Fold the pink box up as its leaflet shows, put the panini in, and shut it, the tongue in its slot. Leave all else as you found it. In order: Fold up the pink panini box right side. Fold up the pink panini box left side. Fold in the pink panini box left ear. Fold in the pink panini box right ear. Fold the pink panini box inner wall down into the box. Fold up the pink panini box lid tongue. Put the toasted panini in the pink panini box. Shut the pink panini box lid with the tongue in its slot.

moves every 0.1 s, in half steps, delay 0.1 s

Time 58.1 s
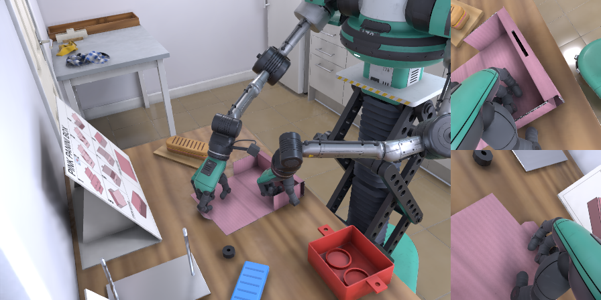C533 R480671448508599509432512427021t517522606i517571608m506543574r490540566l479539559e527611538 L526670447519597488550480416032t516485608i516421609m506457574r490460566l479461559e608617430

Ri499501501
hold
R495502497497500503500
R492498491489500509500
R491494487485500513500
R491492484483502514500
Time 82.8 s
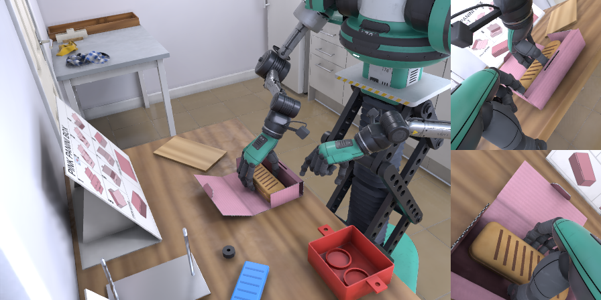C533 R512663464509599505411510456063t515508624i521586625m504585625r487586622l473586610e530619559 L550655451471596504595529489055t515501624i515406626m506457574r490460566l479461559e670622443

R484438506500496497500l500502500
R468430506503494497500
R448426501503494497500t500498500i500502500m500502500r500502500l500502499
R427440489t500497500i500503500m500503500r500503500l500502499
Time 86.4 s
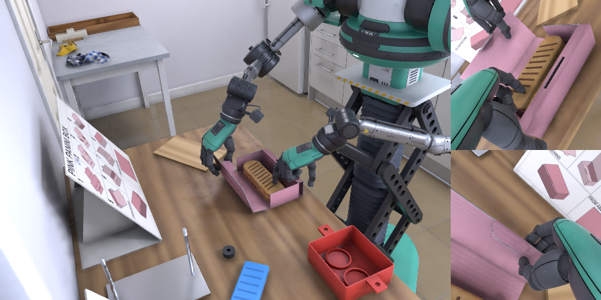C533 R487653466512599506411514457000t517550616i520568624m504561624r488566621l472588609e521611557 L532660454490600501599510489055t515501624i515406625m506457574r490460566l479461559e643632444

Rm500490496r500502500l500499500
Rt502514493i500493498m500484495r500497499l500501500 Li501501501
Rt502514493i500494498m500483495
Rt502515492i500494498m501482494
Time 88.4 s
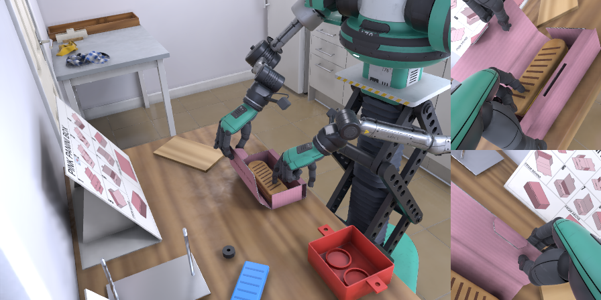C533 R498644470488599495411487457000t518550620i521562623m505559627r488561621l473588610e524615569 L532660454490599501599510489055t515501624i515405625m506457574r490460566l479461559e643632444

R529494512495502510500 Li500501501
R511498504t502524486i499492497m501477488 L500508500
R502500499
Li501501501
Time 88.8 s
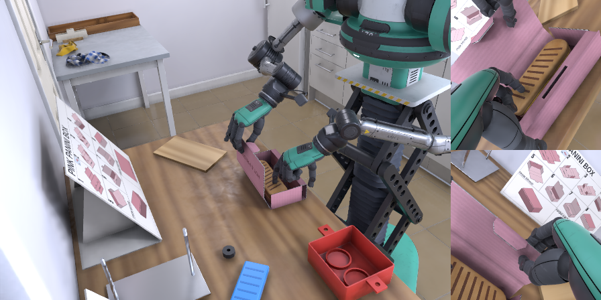C533 R503643472482598492412480457000t517550620i520562623m504559627r488560621l473588610e526616571 L532660454490599501599511489055t515501624i515406625m506457574r490460566l479461559e643632444

Rt502518490i500494498m500485493
Rt501506497i500498499m500493497l500501500
Rt500499500i500501500m501500500r500501500
Rt500499500i500501500m501501500r500502500l500501500
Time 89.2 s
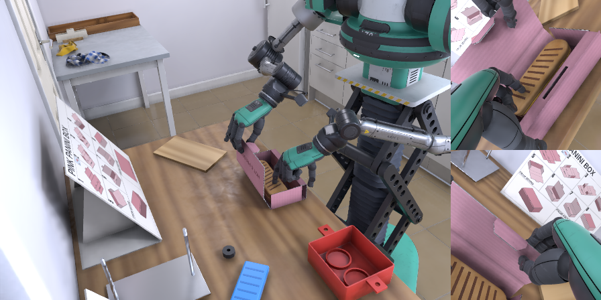C533 R503643472482598492412481457000t517549621i520563623m504560628r488560621l472588610e526616571 L532660454489599501599511489055t515501624i515405626m506457574r490460566l479461559e643632444

Rt500499499i500502500m501502499r500503500l500502499 Li500501500
Rt500498499i500502500m500502499r500503500l500503499
Rt500491501i500506501m500506499r500506500l500506498
Rt499480503i501513501m500510497r500511500l500510496
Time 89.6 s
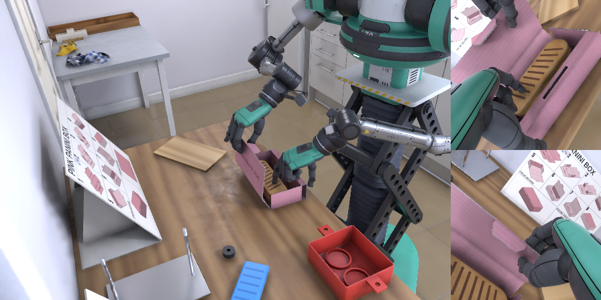C533 R503643472482598493411481458005t517545620i520566624m504564627r488564621l473591609e526616571 L532660454489599501599511489055t515501624i515405626m506457574r490460566l479461559e643632444

Rt499474504i501519502m500517498r500515501l500513494
Rt499479503i501515501m500515497l499510495
Rt499487501i500507500m500513498r500505500l499506497
Ri500500499m500502499l500501500
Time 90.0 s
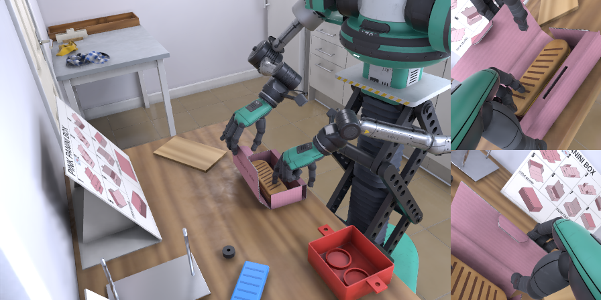C533 R503643472482598493411481458049t516519624i521584625m504582624r488579622l472602604e526616571 L532660454489599501599511489055t515501624i515405626m506457574r490460566l479461559e643632444

R497502500502500499500t500494500i500501500m500499501r500502500l500502499 Li500502499
R483506496505498488500t500495500i500501500r500503500l500501500
R469510492510498475500t500494500i500502500m500501501r500505500l500502499e486484481
R460512487514498467500t500494500i500502500m500503500r500506500e481482469 Li501503501
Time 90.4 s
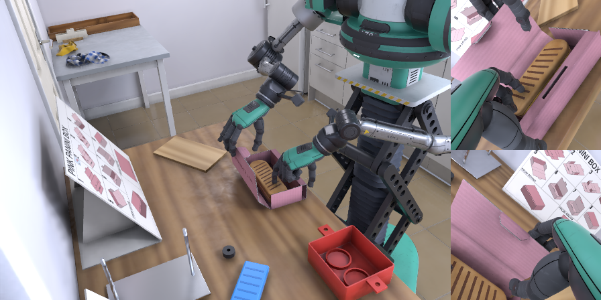C533 R500644472491599496411490456055t515513624i521585625m504582625r488582622l472603603e524614569 L532661455490599501599510489055t515501624i515405624m506457574r490460566l479461559e643631444

R458514486515498466500i500501500m500503500r500504500e481482460
R464514486516498467500t500493500i500505500m500506500r500506500
R471510488515498471500i500504500
R484508490510498481500
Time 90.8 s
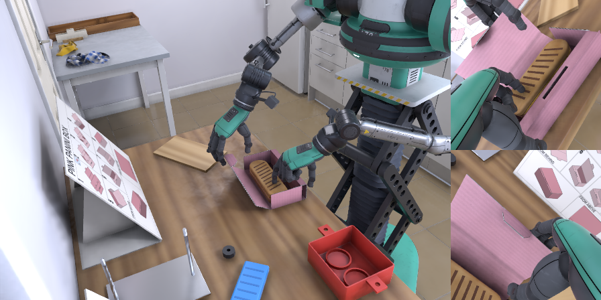C533 R494647469514599507412515455068t515506624i521590625m504588625r488589622l472604602e521611560 L532660454489599501599511489055t515501624i515405625m506457574r490460566l479461559e643631444

Ri500500501 Li500503501
Ri500499500l500499501
Rl500498501
Rl500497502
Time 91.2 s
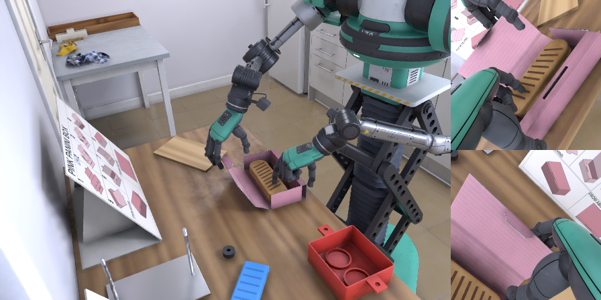C533 R493647469517598509413519455069t515505624i521589625m504589625r488589622l472603603e521611559 L532660454489599501599511489055t515501624i515405625m506457574r490460566l479461559e643631444

Rl500497502
Rl500497502
R497500500l500496502
hold
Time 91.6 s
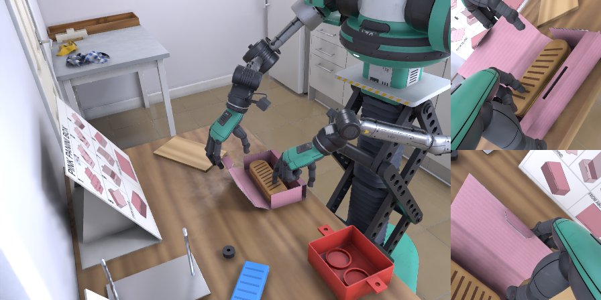C533 R493647469517598509413519455069t515505624i521589625m504589625r488589622l472598606e521611559 L532660454489599501599511489055t515501624i515406625m506457574r490460566l479461559e643631444

Rl500497502
Rl500497502
R499502498l501496502
R502500493t500497500i500503500m500503500r500503500l500499500 L509500498500506497500
R507498486l500499500 L519482494501518504500i501503501
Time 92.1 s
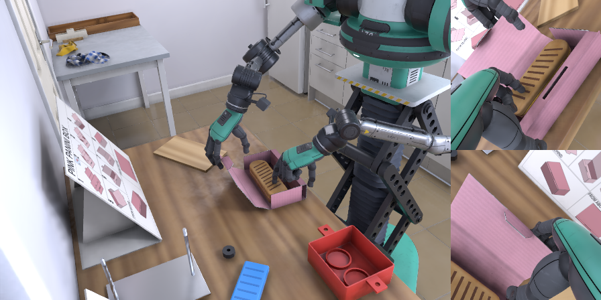C533 R493647469517598509413519455070t515504624i521590625m504589625r488590622l472594608e521611558 L533660454490599501599510488055t515501624i515405625m506457574r490460566l479461559e644631443

R513496478t500495500i500505500m500505500r500505500l500502499 L534470497502522511500
R516494473i500503500 L551472506503512519500i500499500
R518492471498498501500 L558488518506504522500
R518492471 L557504522506500522500i499498499
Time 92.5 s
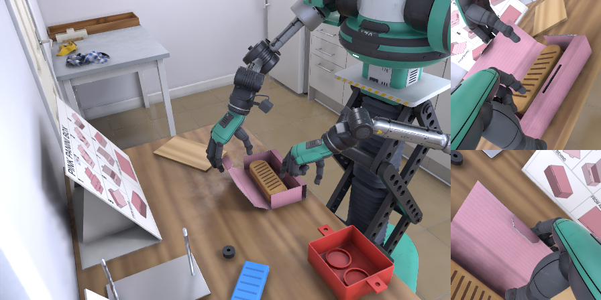C533 R495646464517598509413519455079t515500624i521594625m504594625r488595622l473593608e521611554 L540656455480598504596520479054t515501624i516408626m506457574r490460566l479461559e657627440

R515494474498500504500 L540516518503500516500
R513494475497500505500 L519522510
R521490484497500508500 L504520502
R534484497492500512500 L499516498
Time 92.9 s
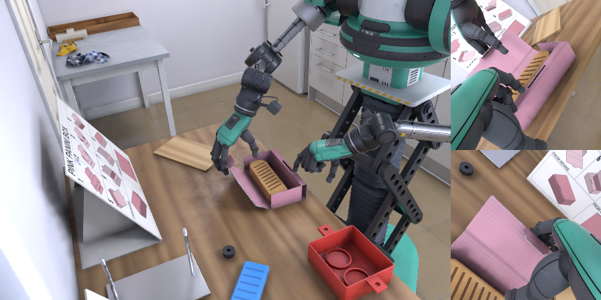C533 R499645459513599507412515455080t515499624i521594625m504594625r488595622l473593608e522611550 L546659458471596506593529479055t515501624i515406625m506457574r490460566l479461559e666625442

R549482510492500515500
R560486520493500514500
R568496523495500510500e510514526 L501506502i501502501
R568508523495500510500 Li501503501
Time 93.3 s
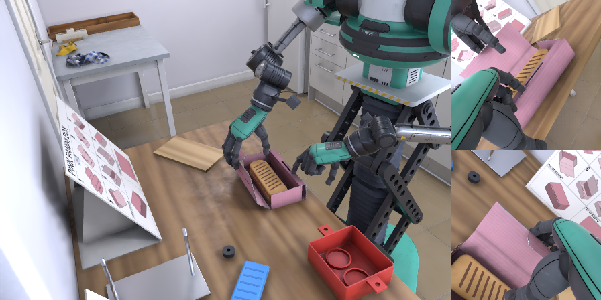C533 R510642462503600502411504454080t515499624i521595625m504594625r488595622l473593608e524614555 L546660458471595506593530479056t515501624i514404625m506457574r490460566l479461559e666624442

R560516520497500508500
R551524519 Li501504501
R536520514
R519512507 Li501505501
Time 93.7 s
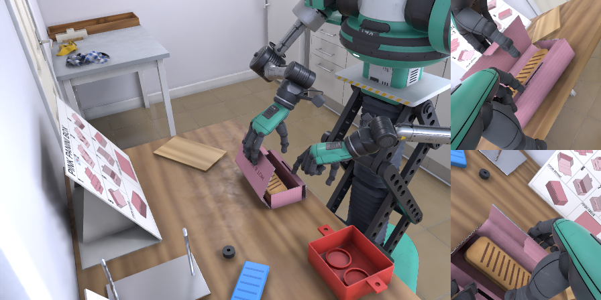C533 R520645465499600500411499454080t515499624i521595625m504594625r488595622l473593608e527617559 L546660458470595506593530479056t515501624i514404625m506457574r490460566l479461559e666624442

Ri500498500
hold
Ri500498501 Li502505501
R500502500
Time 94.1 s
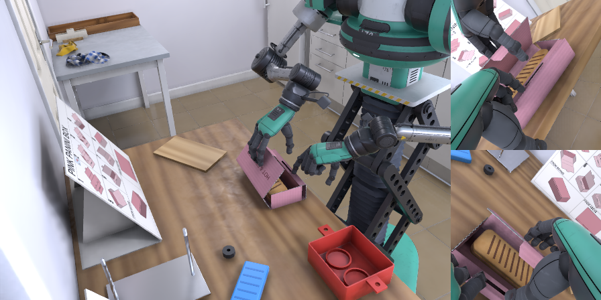C533 R521646465500600500411500454080t515499624i521595625m504594625r488595622l473593608e528618559 L546659458470595506593530479055t515501624i515405625m506457574r490460566l479461559e666624442

R511514504 Li502505501
R525526507 L503504500i501506501
R532526512 L507494496
R533520511 L515482490500502497500
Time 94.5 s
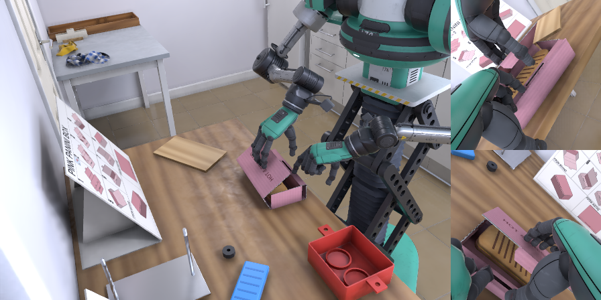C533 R525650467500600500411500454080t515499624i521594626m504594625r488595622l473593608e529619560 L547659458471595506593530479055t515501624i516406626m506457574r490460566l479461559e666624442

R530512511 L523478472e520478477
R526508509 L528480457i500499500
R521504508 L529486445i499496499
R517502507i500499499 L525488444
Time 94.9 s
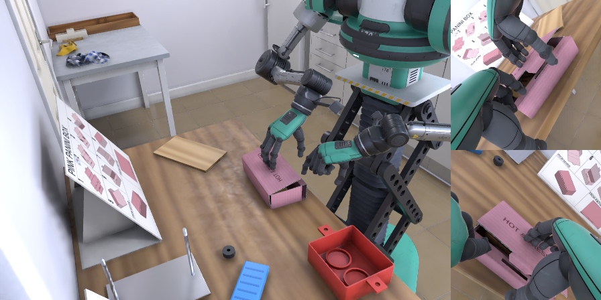C533 R531651469500600500411500454080t515499624i521594626m504595625r488595622l473593608e531621562 L553655449471596507593530478054t515501624i515408626m506457574r490460566l479461559e672618436

L514494461
Li500499500
R500500500i500501500m500499501
hold
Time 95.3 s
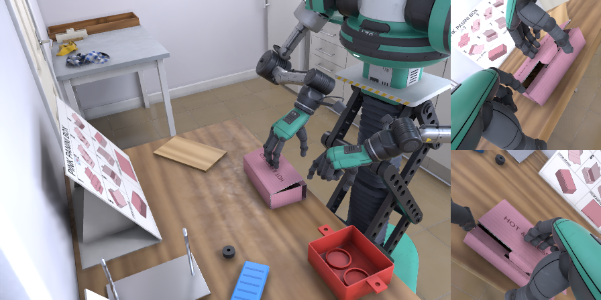C533 R532652469500600500411500454080t515499624i521594625m504595625r488595622l473593608e532621562 L554654445471596507593529478055t515501624i515406625m506457574r490460566l479461559e673614432

hold
hold
R504502502500502500500
R510506502m500499500 L500500500
R514512504
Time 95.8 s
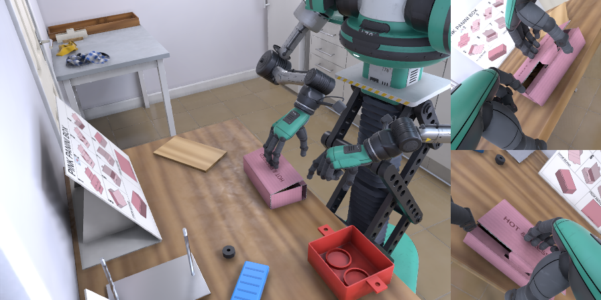C533 R532652469500600500411500455081t515499624i521594625m504595626r488595622l473593608e532622562 L554654445471596507593529478055t515501624i515406625m506457574r490460566l479461559e673614432

R515514505
R517514507e501502504
R518514505
R518514505
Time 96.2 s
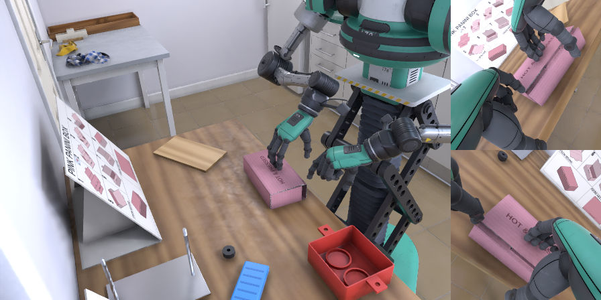C533 R535654470499600500411499455081t515499624i521594625m504596625r488595622l473593608e533622562 L554654445471596507593529478055t515501624i515406625m506457574r490460566l479461559e673614432

R518514505m501496500
Rm501493500
Rm501490501
R503510500m501488501
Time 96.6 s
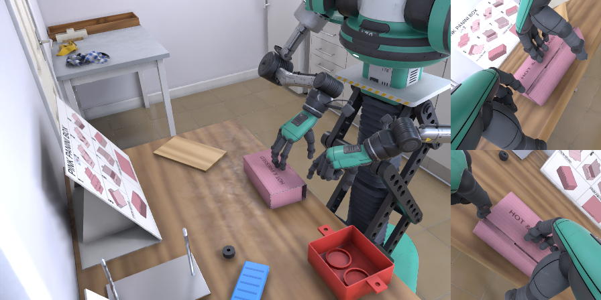C533 R537655471498600499411498455084t515499624i521595625m504601624r488595622l473593608e534623563 L554654445471596507593529478055t515501624i515406625m506457574r490460566l479461559e673614432

R497508500m501488501
R494502500m501487501
R493496498m501487501
R493490498
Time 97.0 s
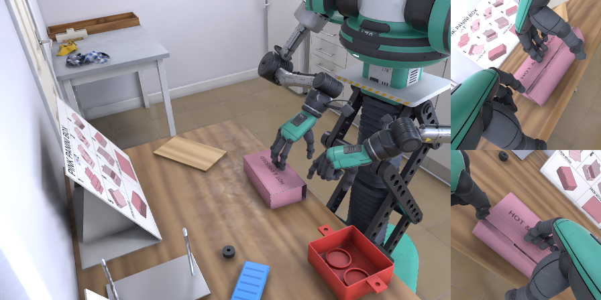C533 R536654471499600500411498455079t515499624i521594625m504591625r488595622l473594608e533622562 L554654445471596507593529478055t515501624i515406625m506457574r490460566l479461559e673614432

R493484498
R496486498
Rm500505500
Rm499507500
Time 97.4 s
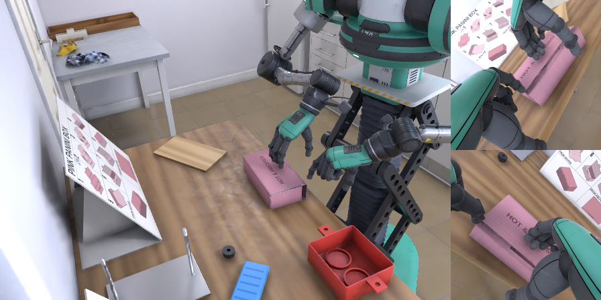C533 R536652470500600500411500455076t515499624i521594625m505586625r488595622l473594608e533622562 L554654445471596507593529478055t515501624i515406625m506457574r490460566l479461559e673614432

Rm499507500
R500496500t500499500i500501500m500505500r500501500l499503499 L500498497
R500476500502496499500m500503500 L501490486499504496500
R496456501502490499500t500498500i500502500m500503500r500502500l500503499 L499480469498510491500
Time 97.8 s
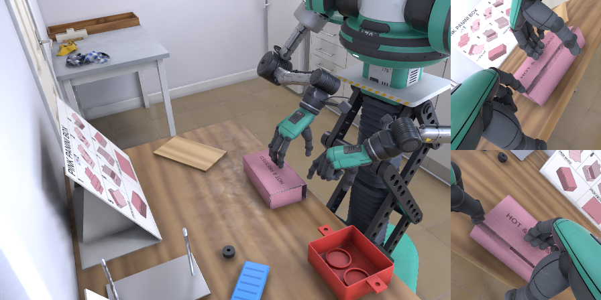C533 R536651470500600500411500454082t515498624i521595625m504595625r488595622l472596607e532622561 L554654444472596507593528477055t515501624i515406625m506457574r490460566l479461559e673614431

R481442511500488497500t500499500 L498470452495514488500
R464440526502488499500t500499500i500502500m500502500r500502500l500502499e468472528 L498464440495514488500
R445452540502488499500t500499500e466466549 L497458433495512488500
R434468549502488499500t500498500i500502500m500502500r500502500l500502499e469464567 L498454430498512489500
